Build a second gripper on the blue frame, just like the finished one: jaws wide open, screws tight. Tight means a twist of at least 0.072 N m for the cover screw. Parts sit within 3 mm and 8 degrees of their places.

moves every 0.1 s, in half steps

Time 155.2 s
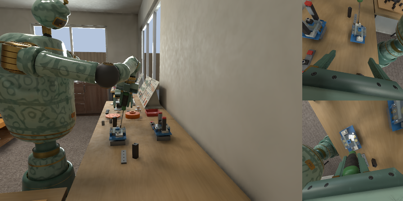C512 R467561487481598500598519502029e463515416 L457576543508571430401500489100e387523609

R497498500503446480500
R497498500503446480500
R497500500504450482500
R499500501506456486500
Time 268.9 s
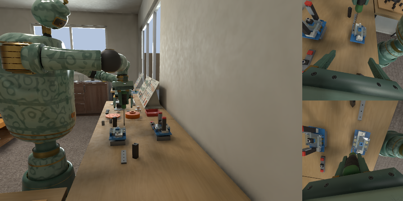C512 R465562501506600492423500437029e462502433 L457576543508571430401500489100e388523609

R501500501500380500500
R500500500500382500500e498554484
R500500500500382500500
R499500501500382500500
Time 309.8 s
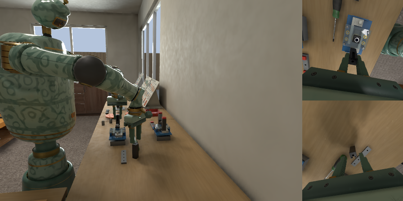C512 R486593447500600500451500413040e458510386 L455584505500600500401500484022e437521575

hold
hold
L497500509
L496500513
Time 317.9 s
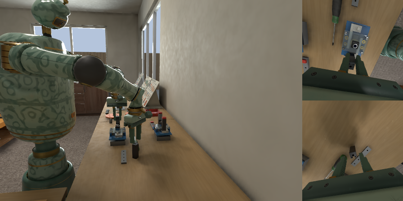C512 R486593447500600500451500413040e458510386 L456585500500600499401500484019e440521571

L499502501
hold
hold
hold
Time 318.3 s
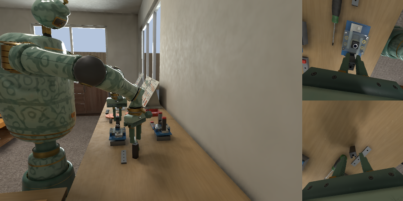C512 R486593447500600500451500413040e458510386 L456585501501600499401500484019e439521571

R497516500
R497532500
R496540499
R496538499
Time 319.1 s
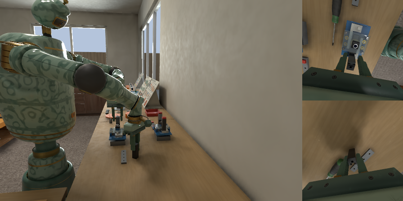C512 R485603447500600500451500413021e457516388 L456585501501600499401500484030e439521571

L499498499
R500496500500502500500 L499494499
R499474501500508500500 L499470501
R497450503500518500500 L494448511
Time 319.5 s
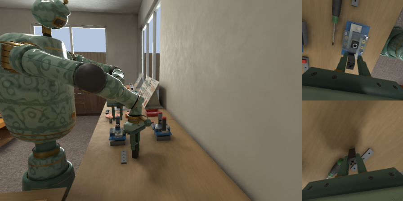C512 R485601447500600500448500414021e457515387 L456583500501600499401500484030e440519571

R490428513500530500500 L480448545500504500500
R480418526500538500500 L464464582501508501505e455480579
R466420545499542501500 L458482605501510501500
R451432561499544501500e517442537 L458496611500510500500
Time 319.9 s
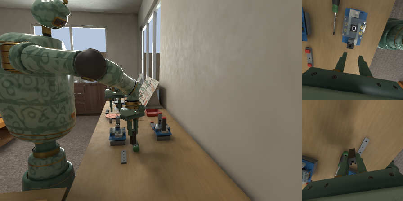C512 R481585452501600501428501430021e459505388 L450575515501600500401501489035e432514585

R442450572499544501500 L460502612500510500500
R438468577500544500500 L458502613501508501500
R438480580500544500500 L460506615501508501500
R440488575501544501500 L463512618501510501503
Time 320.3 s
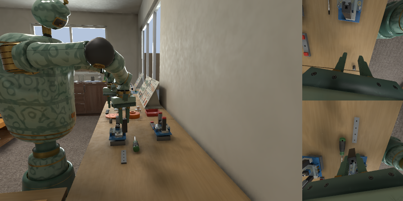C512 R469577468501600500409501457021e463496401 L441575539501600499400501495035e409513604

R447500568501540501500 L461520616501510501500
R455512557501534501500 L463528612501510501500
R471524536500524500500 L465542606501508501500
R486528514500516500500 L470556599503508500500
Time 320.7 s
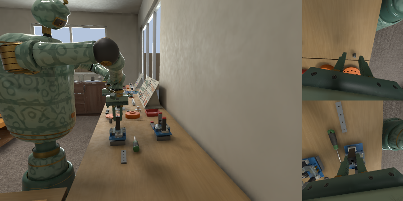C512 R459579480501600500402500481021e464495413 L433582563500600499400500503038e384509613

R494520503 L478572577501508499500
L486580551500508500500
L492570528500508500500
L493554513
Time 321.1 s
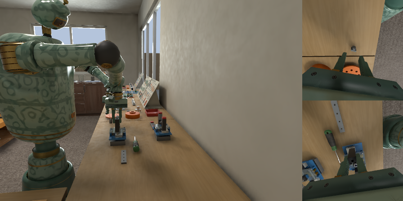C512 R459582480500600500401500484021e464497414 L430597575499600499400500509038e378509613

L496530501501502499500
hold
hold
L500498500
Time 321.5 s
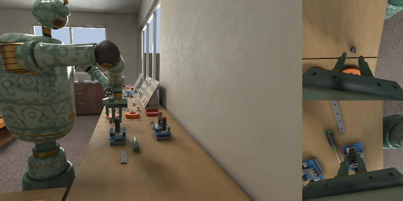C512 R459582480500600500401500484021e464497414 L429601575500600500400500509038e378511613

hold
hold
R499504501
R499508504501502499500
R499512504
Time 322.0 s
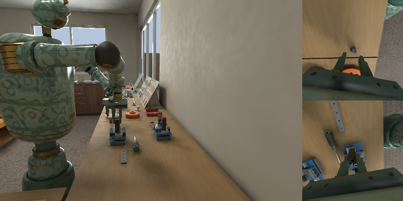C512 R459583481501600500401501485021e464498415 L429601575500600500400500509038e378511613

R499512501
R499508499
hold
hold
hold
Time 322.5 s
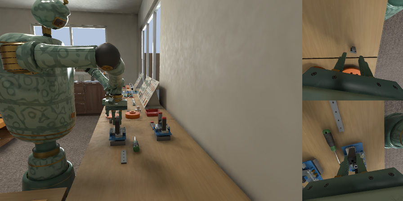C512 R458585481501600500401501485021e464499415 L429601575500600500400500509038e378511613

R501500496
R501500493
R501506493
R501510499
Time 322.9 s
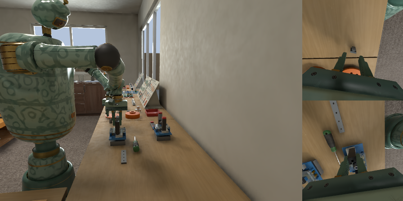C512 R459586480501600500401501485021e464499414 L429601575500600500400500509038e378511613

R500510500
R499508501
hold
hold
hold
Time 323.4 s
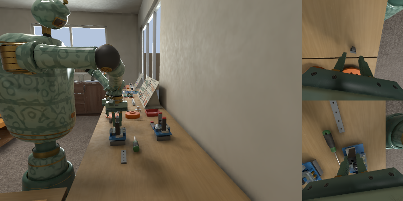C512 R459587480501600500401501485021e464500415 L429601575500600500400500509038e378511613

L499512499500498500500
L497526497
L496532499500498500500
L497532500
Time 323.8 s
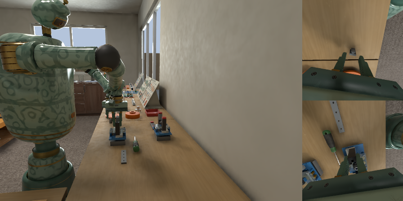C512 R459587480501600500401501485021e464500415 L429606575500600500400500508038e380513613

L500522500
R499504499501500501514 L501512501500500500471
R499504499501500501511
hold
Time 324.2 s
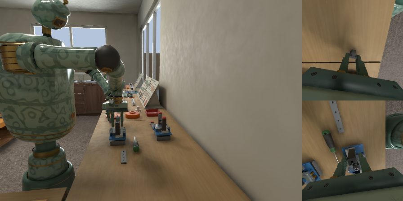C512 R459587480500600500401500485035e464501414 L429609575500600500400500508020e381514612

hold
R499494501 L500494500
R499466501 L501468499500498500500
R500438492 L503438494500496500500
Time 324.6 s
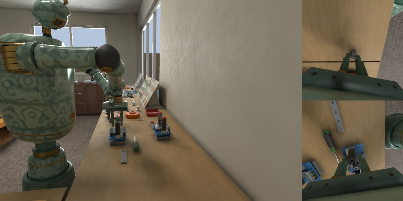C512 R459585480500600501401500485032e464499414 L429607575500600500400500508019e380513612

R505442446 L506412480500494500500
R509462397500500500505 L512400462501494501500
R510484370 L521396439501494501500
R509498366499500501504 L526404422499494501500e552496493
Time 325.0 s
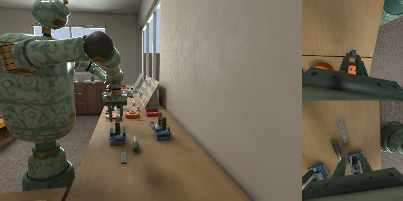C512 R461576462501600501401501485037e461492395 L432587568500600500400500503019e380509613

R512500366 L531422409499494501500e583502484
R515498366497500500504 L535438397499494501500
R515500363 L536452384500492500500
R513502364 L536462378500492500500
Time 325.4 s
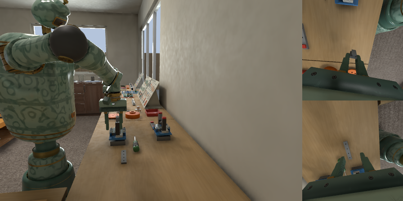C512 R464575434501600501401501485045e448493368 L439573547500600500400500498019e401510608

R512502374 L537474374500494500500
R511506390 L539484372500494500500
R507520417 L537490371500492500500
R502530443 L537494371497492500500
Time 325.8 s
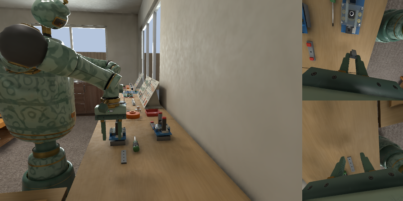C512 R467577411501600501401501485045e432496352 L448569520500600501400500493019e429510589

R501522470 L537498374497494500500
L539502378499494499500
L535508388497494497500
R499500501 L529514405497494497500
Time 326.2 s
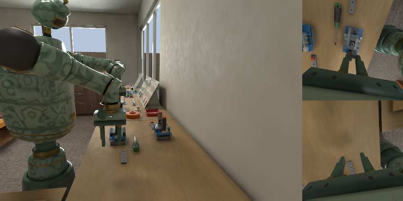C512 R467580408500600500401500485045e430498351 L456569494499600501401499488019e445510565

L518524436
L508532469499496499500
L503524491
hold
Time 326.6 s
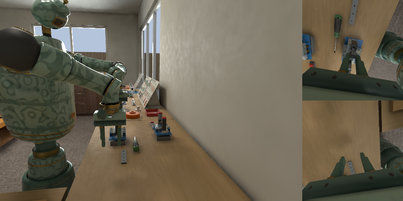C512 R467580408501600500401501485045e430498351 L459574485500600500401500485019e447513556

L500500500
hold
hold
L499504501
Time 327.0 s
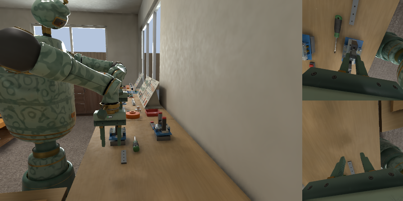C512 R467580408501600500401501485045e430498351 L459575485500600500401500485019e447513556

L499510501
L499514501
L499516501
hold
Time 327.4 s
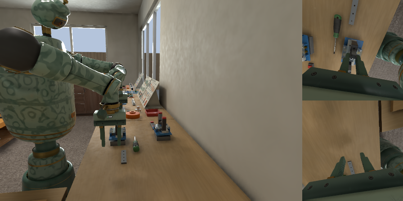C512 R467580408501600500401501485045e430498351 L458577485500600500401500486019e447515556

hold
L501508501
hold
hold
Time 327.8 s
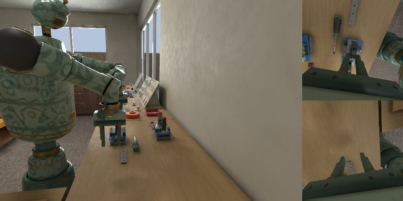C512 R467580408501600500401501485045e430498351 L459577485500600499401500486019e447515556

L500510503
L500514503
hold
L500514503501500501500
hold
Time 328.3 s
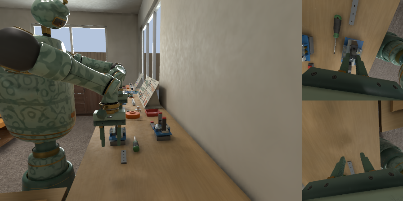C512 R467580408501600500401501485045e430498351 L459577485500600499401500486019e447515556

hold
L500504503e499508499
L499496501
L499494501
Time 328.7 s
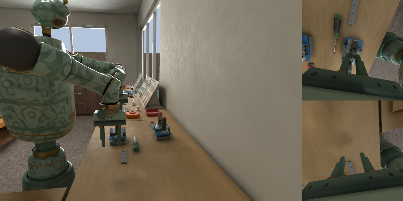C512 R467580408501600500401501485045e430498351 L459576485500600500401500486019e447516556

hold
hold
hold
L500498500500502500500
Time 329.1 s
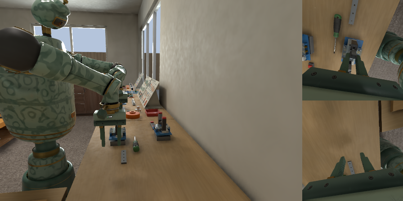C512 R467580408501600500401501485045e430498351 L458576485500600500401500486019e447515556

L499498501500504500500
L499504501
L499512501
L500510500
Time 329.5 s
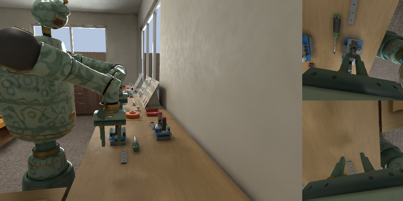C512 R467580408501600500401501485045e430498351 L458577485500600500401500487019e446516556

L500504500
hold
hold
L499508499
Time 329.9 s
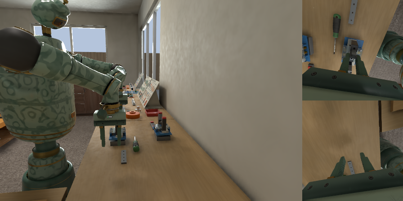C512 R467580408501600500401501485045e430498351 L459578485500600500401500487019e446516556

L499518499
L499520499
L500520500
L499522501
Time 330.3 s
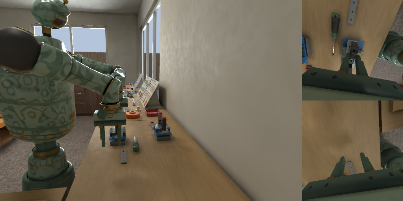C512 R467580408501600500401501485045e430498351 L459582485499600500401499487019e446519556

L499522501
L499516501
L500510500
hold
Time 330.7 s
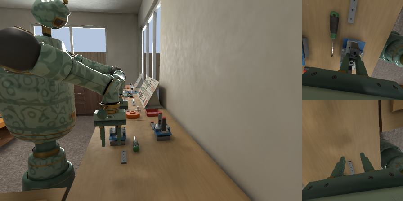C512 R467580408501600500401501485045e430498351 L459586485500600500401500487019e445522556

hold
hold
L499500501500500500515
L499500501500500500511
hold
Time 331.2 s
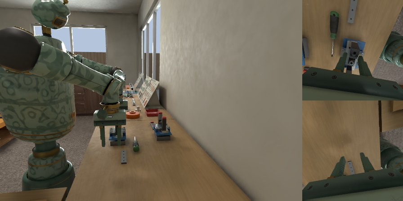C512 R467580408501600500401501485045e430498351 L459586485500600500401500487034e445522556

hold
L500484500
L500456500
L510440521
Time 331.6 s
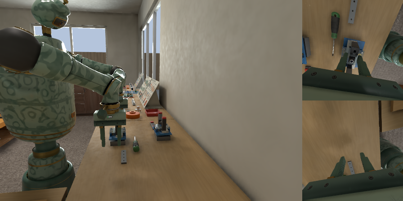C512 R467580408501600500401501485045e430498351 L459582485500600500401500487030e446519556

L530442561
L550458594500500500505
L560480610e468494581
L563494616500498500500e462506575
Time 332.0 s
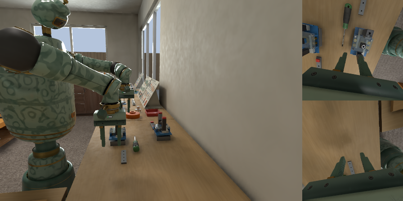C512 R467580408501600500401501485045e430498351 L468573503500600499401500487035e442513570

L562500617
L560500616
L560502616
L560504613501500499504
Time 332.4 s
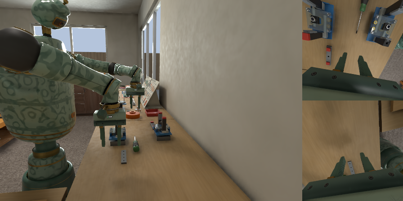C512 R467580408501600500401501485045e430498351 L481573528499600499401499487035e434514583

L563506607
L563518604
L559534606501498499500
L554554604
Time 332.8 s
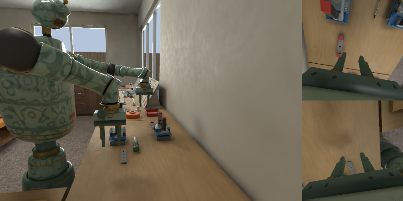C512 R467580408501600500401501485045e430498351 L494577551499600499401499486039e430516586

L549572599
L542586580501500499504
L534594554
L523588528
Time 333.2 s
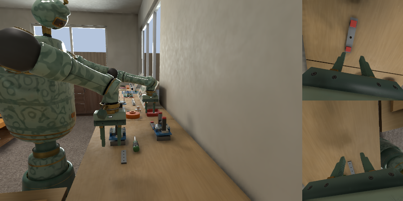C512 R467580408501600500401501485045e430498351 L502594568499600499401499486043e433525580

L513574510503500497497
L506548500
L503522494
L501504496
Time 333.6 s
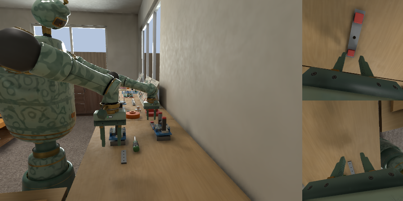C512 R467580408501600500401501485045e430498351 L504605570499600500401499486040e435530574

hold
hold
hold
hold
L507504496500496500500
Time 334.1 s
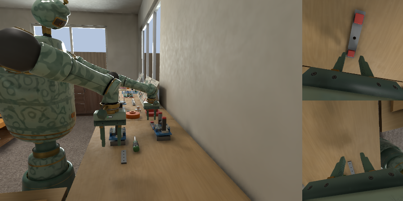C512 R467580408501600500401501485045e430498351 L504605569500600500401500486040e435530574

L513510493
L511518494
L504520499
L500516500
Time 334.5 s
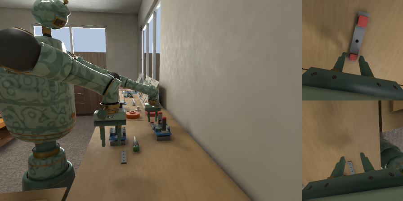C512 R467580408501600500401501485045e430498351 L506609568500600500401500484040e437531568

L499510499499498499470
hold
L500500500
hold
